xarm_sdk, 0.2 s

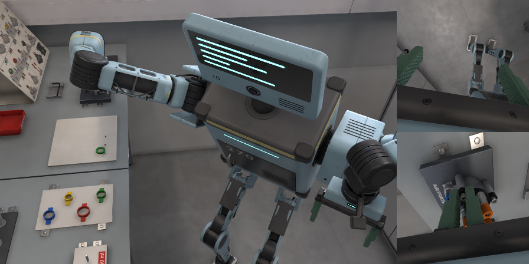R 46 -746 85, -8 -20 -98, 64 -76 10, 10. L 319 292 244, 0 0 -100, 0 -100 0, 110. Base. Camera 909 260 951, -65 -38 -66, -53 85 3
right.set_servo_cartesian([45.7, -746.1, 84.8, 174.0, 10.7, 39.1])
right.set_gripper_position(75)
left.set_servo_cartesian([318.8, 291.6, 243.8, 180.0, 0.0, 0.0])
left.set_gripper_position(850)
base.move(0.0, 0.0, 0.0)

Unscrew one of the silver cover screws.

right.set_servo_cartesian([44.6, -745.7, 84.7, 177.4, 12.1, 56.9])
right.set_gripper_position(0)
left.set_servo_cartesian([318.7, 291.8, 244.0, 180.0, 0.0, 0.0])
base.move(0.0, 0.1, 0.0)
